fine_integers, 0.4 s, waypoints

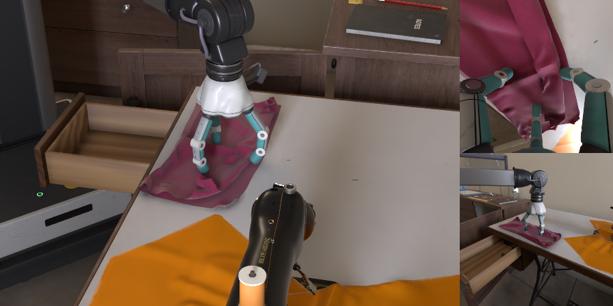R 989 65 775, 0 -1 -100, 97 -26 1, 87, tips 0 -51 147, 44 26 146, -44 26 147. Camera 1883 -502 1458, -71 46 -54, 54 84 0
98947,6496,77492,24879,19055,-1,8674,0,-5147,14664,4449,2588,14642,-4426,2566,14657

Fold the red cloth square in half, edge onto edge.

98504,6050,77490,24883,19058,-21,10843,0,-6398,14666,5564,3188,14656,-5548,3157,14671
